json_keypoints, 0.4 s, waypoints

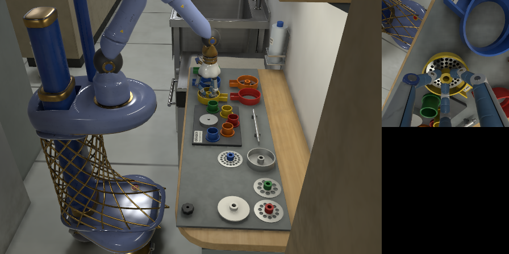R 453 88 905, 0 0 -100, 100 8 0, 19, tips 0 -17 146, 16 9 146, -15 8 146. Base. Camera 430 -1274 1742, -3 80 -60, 100 4 0
{"arm": {"points": [452.8, 88.2, 1025.4, 433.0, 86.5, 905.4, 472.2, 89.7, 905.4], "thumb": [0.0, -17.3, 145.8], "index": [16.4, 9.2, 146.3], "middle": [-14.8, 8.2, 146.0]}, "base": [0.0, 0.0, 0.000]}

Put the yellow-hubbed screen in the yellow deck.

{"arm": {"points": [452.0, 88.2, 1018.7, 439.2, 87.1, 898.8, 464.5, 89.2, 898.7], "thumb": [0.0, -16.6, 145.2], "index": [14.7, 8.5, 145.1], "middle": [-13.3, 8.1, 144.9]}, "base": [0.1, 0.0, 0.000]}
